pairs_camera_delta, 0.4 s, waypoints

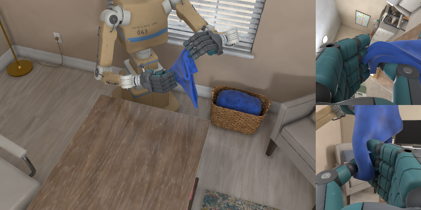R 77 -149 1675, 97 -5 -25, -14 72 -68, 7, tips 0 -25 180, 43 7 183, 14 7 183, -14 7 183, -43 7 183. L 169 -271 1506, -85 36 -39, -21 44 87, 2, tips 0 21 181, 43 -7 184, 14 -7 184, -14 -7 184, -43 -7 184. Camera 2145, 0 -68 -73

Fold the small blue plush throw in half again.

R: position x=-6 y=+11 z=+14 rotation rx=-0.3 ry=-0.3 rz=-0.4 grip=-7 thumb thumb_x=+0 thumb_y=+24 thumb_z=-10 index index_x=+0 index_y=-10 index_z=-4 middle middle_x=+0 middle_y=-10 middle_z=-4 ring ring_x=+0 ring_y=-10 ring_z=-4 little little_x=+0 little_y=-10 little_z=-4 | L: position x=+0 y=+0 z=+0 rotation rx=-0.1 ry=+0.3 rz=+0.5 grip=-2 thumb thumb_x=+0 thumb_y=-2 thumb_z=-1 index index_x=+0 index_y=+2 index_z=-1 middle middle_x=+0 middle_y=+2 middle_z=-1 ring ring_x=+0 ring_y=+2 ring_z=-1 little little_x=+0 little_y=+2 little_z=-1
